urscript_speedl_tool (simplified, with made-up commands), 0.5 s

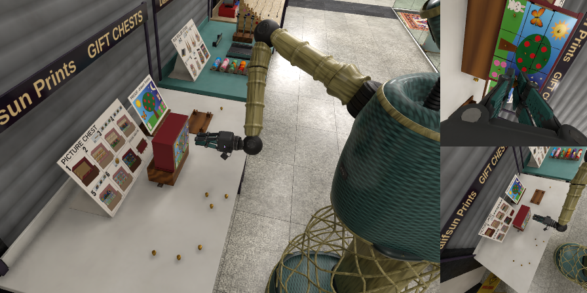R -44 833 990, -96 11 25, -12 -99 -1, 9. Base. Camera 987, 3 66 75, 100 -5 0

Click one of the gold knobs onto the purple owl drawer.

speedl(in_tool([-0.006, 0.008, 0.036, -0.19, 0.03, 0.06]), a=5)
rq_move(255)
set_base([0.000, 0.000, 0.000])
